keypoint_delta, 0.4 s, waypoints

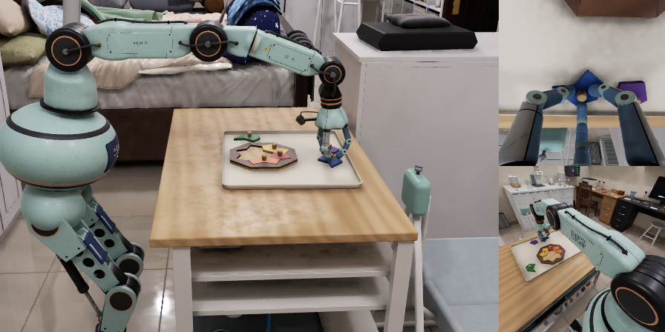R 248 633 1609, 7 100 0, 45 -3 89, 25, tips 0 -21 147, 18 10 146, -18 11 146. Base. Camera 661, 0 39 92, 100 -1 0

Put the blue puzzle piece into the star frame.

R500500500505500511495501489t500507500i494497500m506497500 B500500500
